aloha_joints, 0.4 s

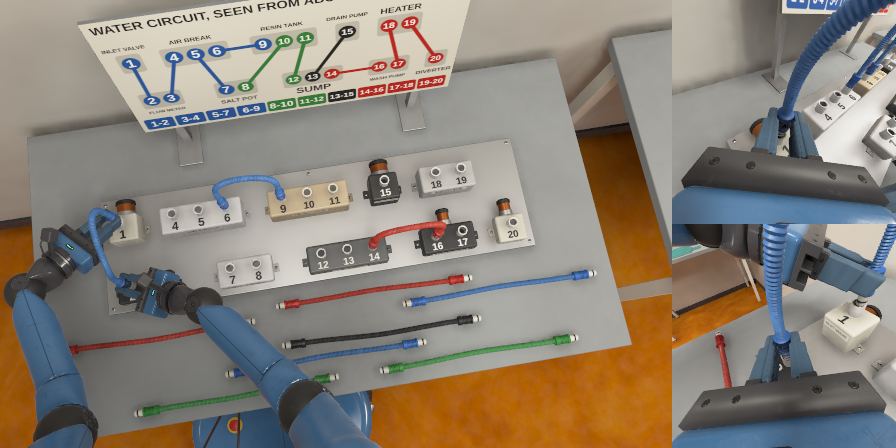R joints -40 14 56 74 -23 95, 477 230 103, 38 82 -42, 91 -42 1, 20. L joints 23 15 60 70 -64 85, 616 241 134, 65 -64 -42, -70 -71 1, 20. Torso joints 822. Base. Camera 270 -198 1361, 21 -4 -98, -16 -99 0
[0.405, 0.263, 1.041, 1.216, -1.115, 1.479, 0.21, -0.699, 0.242, 0.970, 1.299, -0.410, 1.664, 0.21, 0.822, 0.000, 0.000, 0.000]

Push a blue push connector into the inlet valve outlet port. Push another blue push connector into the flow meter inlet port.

[0.400, 0.308, 0.899, 1.258, -1.078, 1.382, 0.00, -0.699, 0.300, 0.808, 1.533, -0.394, 1.410, 0.00, 0.821, 0.000, 0.000, 0.000]
